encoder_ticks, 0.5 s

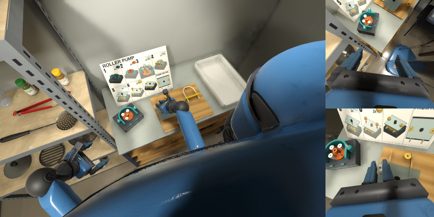R joints 13 -13 101 28 -51 140, 500 -231 107, 68 21 -70, 29 -96 0, 19. L joints 14 -23 141 33 -102 107, 336 155 255, 32 -48 -82, -92 -36 -15, 94. Torso joints 845. Camera 87 -31 912, 41 -22 -88, -48 -88 0
2197,1905,3201,2362,1472,3637,19,2205,1786,3655,2429,883,3262,94,845

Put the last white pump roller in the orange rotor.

1998,1948,3187,2334,1463,3692,0,2205,1786,3655,2429,883,3262,94,845
